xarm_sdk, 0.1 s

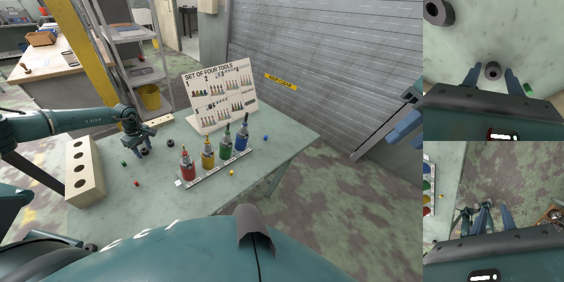R 393 -323 1104, 0 -1 -100, -12 -99 1, 31. L 475 408 795, 0 0 -100, -97 24 0, 52. Base. Head 12 46. Camera 108 17 1315, 68 14 -72, 21 -98 0
right.set_servo_cartesian([393.3, -322.7, 1103.7, 179.7, 0.1, -6.9])
right.set_gripper_position(237)
left.set_servo_cartesian([475.4, 408.3, 795.2, 179.9, 0.1, -104.1])
left.set_gripper_position(405)
base.move(0.0, 0.0, 0.0)
head.move(11.9, 45.9)

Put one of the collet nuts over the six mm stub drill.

left.set_servo_cartesian([475.3, 408.3, 795.3, 179.8, 0.1, -104.1])
left.set_gripper_position(199)
head.move(11.8, 45.8)
